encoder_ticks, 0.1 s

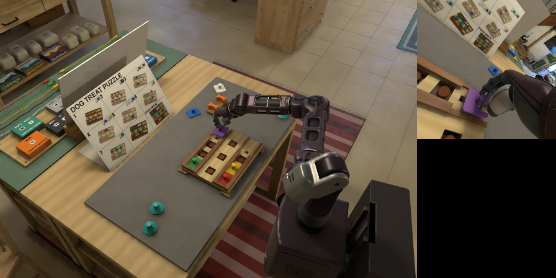R joints 74 95 -88 95 67 -46 39, 395 -533 87, 0 0 -100, 89 -45 0, 10, tips 12 27 104, 21 50 105, 5 49 104, -8 33 49, -18 34 44. Torso joints 630. Base. Camera 115 467 1120, 22 -65 -73, -95 -32 0
2891,3124,1042,3131,2809,1529,2491,10,12,27,104,21,50,105,5,49,104,-8,33,49,-18,34,44,630,0,0,2048

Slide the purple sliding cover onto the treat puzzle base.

2887,3122,1038,3133,2809,1537,2492,0,15,40,100,19,41,102,5,45,103,-8,34,48,-18,34,44,630,0,0,2048
